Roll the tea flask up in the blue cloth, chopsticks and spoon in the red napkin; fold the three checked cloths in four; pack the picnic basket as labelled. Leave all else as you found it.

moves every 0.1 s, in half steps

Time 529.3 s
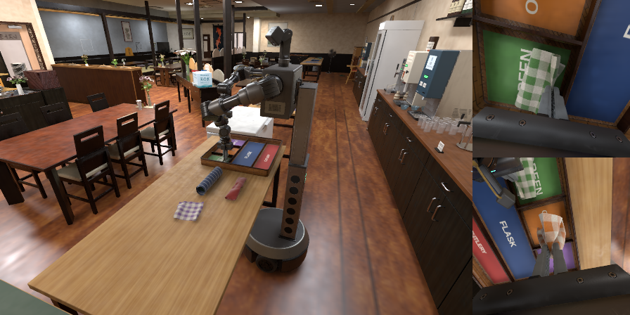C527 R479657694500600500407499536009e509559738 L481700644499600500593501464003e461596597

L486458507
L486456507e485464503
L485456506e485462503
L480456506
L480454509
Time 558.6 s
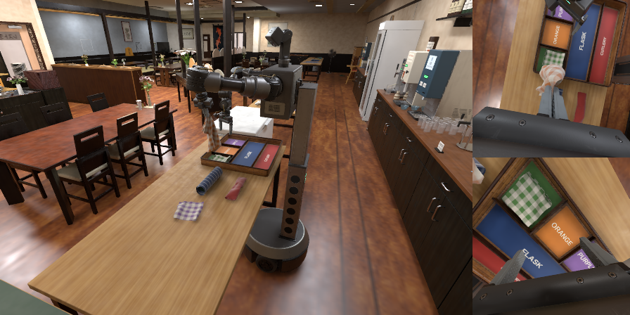C527 R481664678498600497435501576108e504564728 L454613617512594530593500464002e456543536

R496538469505514497500 L490492461497500502500
R499520484502508499500 L497496481
hold
R501500502500500500500 L501498502
hold
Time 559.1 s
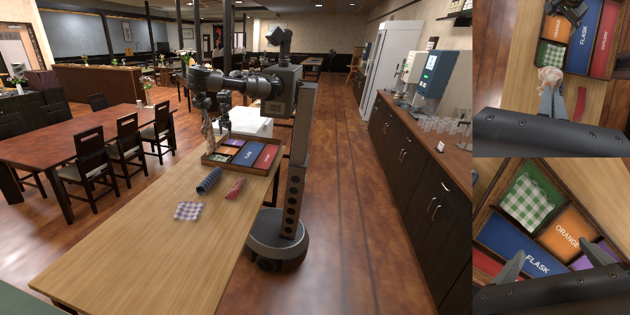C527 R480669673500600500441500580105e502568721 L452612611511595529593500464002e458541532

R500500500
hold
hold
hold
hold
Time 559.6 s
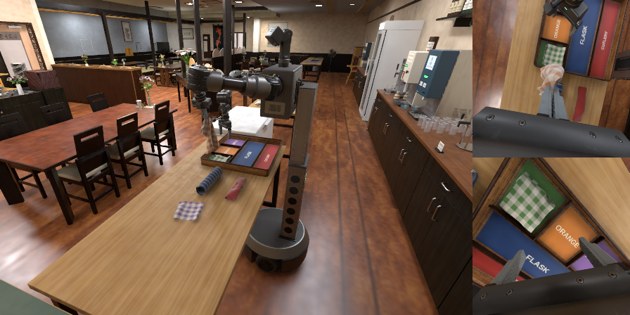C527 R480669673500600500440500580105e502568721 L452611611511595529593500464002e458541531

hold
L500500500
L499500498
hold
hold
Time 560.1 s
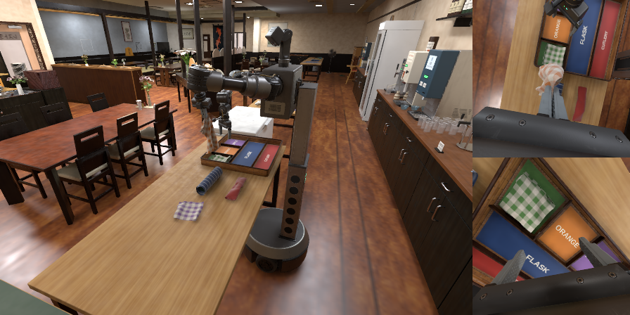C527 R480669673500600500440500580105e502568721 L452612611511595529593500464002e458541531

hold
hold
L500500500
B499500500
B491500500
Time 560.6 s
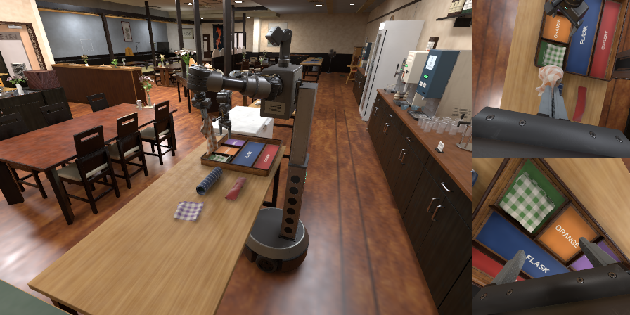C527 R480669673500600500440500580105e502568721 L452612611511595529593500464002e458541531

B477500500
B463500500
B452500501
B444500501
B442500501
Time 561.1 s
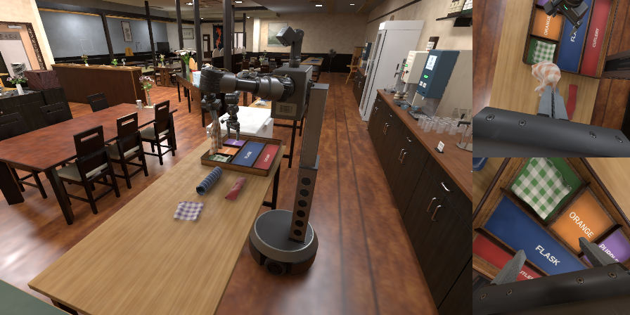C527 R495669667500600500440500580105e521568713 L468612605512595529593499464002e477541523

B444500501
B452500501
B462500500
B477500500
B491500501
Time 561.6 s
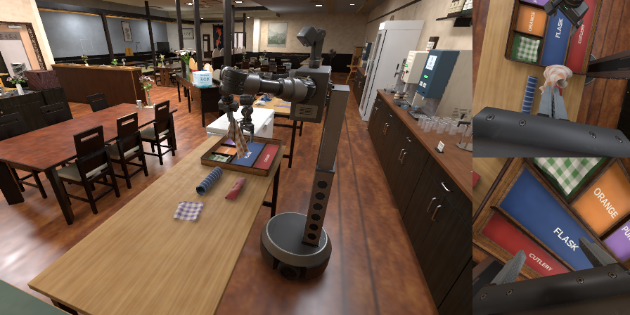C527 R521668657500600500440500580105e542568705 L494611594511595529593500464002e499542515

B499500507
B501500515
B500500525
B500500535
R505496494 L507496493 B500500544
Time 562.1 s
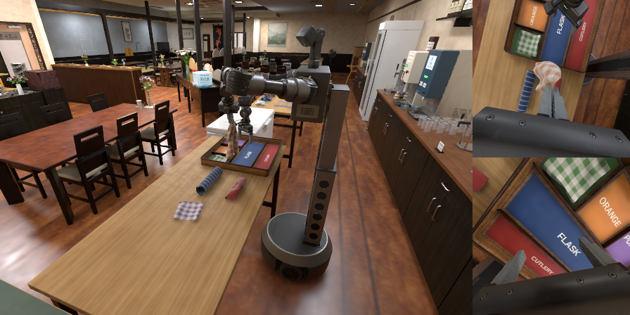C527 R518669652500600500436500577105e536568699 L493612588510595529595499469002e506541506

B500500552
R499500498 L501500497 B500500560
B500500565
R499500498 B500500570
B500500576
